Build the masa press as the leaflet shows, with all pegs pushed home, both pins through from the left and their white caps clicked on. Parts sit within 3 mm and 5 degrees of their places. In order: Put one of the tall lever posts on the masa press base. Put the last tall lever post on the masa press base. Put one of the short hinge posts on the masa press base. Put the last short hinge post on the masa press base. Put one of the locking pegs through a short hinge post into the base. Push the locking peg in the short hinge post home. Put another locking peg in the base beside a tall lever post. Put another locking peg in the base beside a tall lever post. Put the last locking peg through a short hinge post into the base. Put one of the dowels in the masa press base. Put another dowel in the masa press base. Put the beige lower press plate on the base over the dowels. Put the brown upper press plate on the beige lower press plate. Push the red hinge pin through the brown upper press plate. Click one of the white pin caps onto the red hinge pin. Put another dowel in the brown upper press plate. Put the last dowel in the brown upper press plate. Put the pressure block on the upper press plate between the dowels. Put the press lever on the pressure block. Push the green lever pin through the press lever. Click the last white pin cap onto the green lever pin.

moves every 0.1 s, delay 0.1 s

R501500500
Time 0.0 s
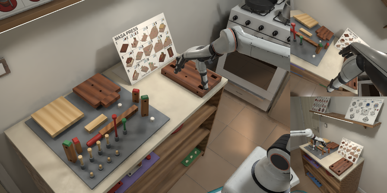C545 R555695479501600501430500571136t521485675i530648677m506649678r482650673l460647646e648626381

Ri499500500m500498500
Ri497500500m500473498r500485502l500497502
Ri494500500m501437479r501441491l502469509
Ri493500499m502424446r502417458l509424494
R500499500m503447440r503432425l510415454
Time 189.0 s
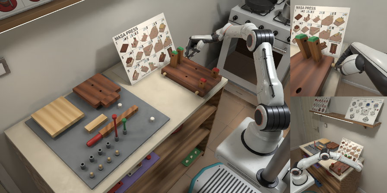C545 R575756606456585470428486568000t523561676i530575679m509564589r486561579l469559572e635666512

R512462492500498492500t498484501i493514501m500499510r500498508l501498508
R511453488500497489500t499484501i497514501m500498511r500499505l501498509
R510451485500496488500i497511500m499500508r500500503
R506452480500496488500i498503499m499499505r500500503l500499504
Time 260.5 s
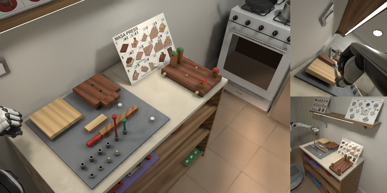C545 R365724438547571552547430553002t502517674i527542628m508539628r489536610l474541618e405667329

Ri500500496m500501496r499502497l504500496
Rt500501500i500500496m500501496r499502497l504500496
Rt498491499i500500496m500501496r500502497l504500496
Rt501505500i500500496m500501496r500502497l504500496
Rt505525501i500500496m500501496r499502497l504500496
Rt504525501i500501496m500501496r499502497l503500496
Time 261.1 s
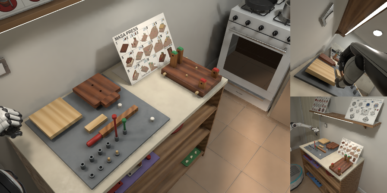C545 R365724438547571552547430553002t502518674i527543621m508540621r489539604l474540613e405667329

Rt504525499m500501496r499502497l503500496
Rt505525498i500501497m500501496r499502497l503500496
Rt505525497i500501497m500500495r499502497l503501496
Rt506524496i500501496m500499493r499502497l503501496
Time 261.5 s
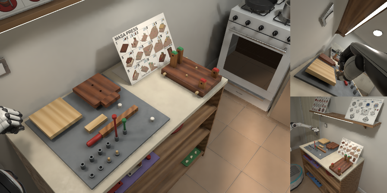C545 R365724438547571552547430553000t507544675i527544617m508546619r488542599l474540609e405667329

Rt506524495i500500496m500497491r499502497l503501496
Rt507524495i500500495m500497491r500502497l503501496
Rt507524495i500500495m500497491r500502497l503501496
Rt507523494i500499494m500497491r499502497l503501496
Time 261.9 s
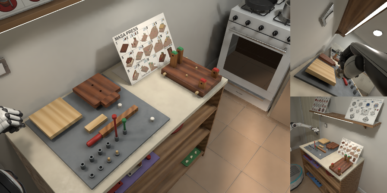C545 R365724438547571552547430553000t508554673i527547615m508551616r488545595l474541604e405667329

Ri500499494m500497491r499502497l502501496
Rt503502500i500499494m500496493r499502496l502503499
Rt500487502i499498493m500497491r500502496l503500494
Rt502501500i499498492r500502496l503499494
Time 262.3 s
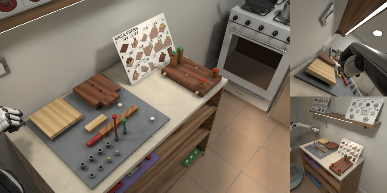C545 R365724438547571552547430553000t509558673i528549612m508553612r487548591l474542601e405667329

Rt504513497i500499494m500498492r499502496l502500494
Rt504514497i500500495m500499492r499502497l502501496
Rt503511498m500499492r499503498l502501496
Rt503509498i500499494m500499492r499503498l502501496
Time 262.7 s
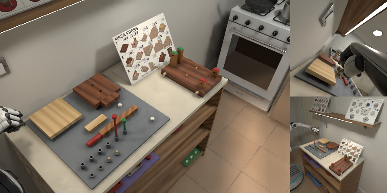C545 R365724438547571552547430553000t510559672i528550608m508553605r487550585l474542594e405667329

Rt503509498i500499494m500499492r499503498l502501496
Ri500499494m500500493l501502497
Rt503507498i500499494m500500494l501502497
Ri500499493m500501495l501502497
